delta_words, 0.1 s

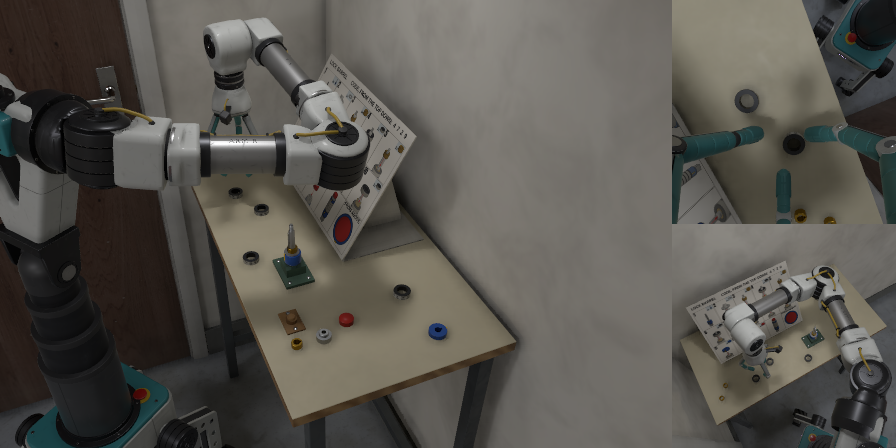R -217 779 1210, -1 100 0, -86 -1 51, 46, tips 0 -30 200, 25 15 199, -26 14 199. Base. Camera 875, 0 61 79, 100 0 0

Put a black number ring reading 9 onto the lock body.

R left 16 down 31 away 29 tipaway 0 close 1i500500500m500500500 B500500500
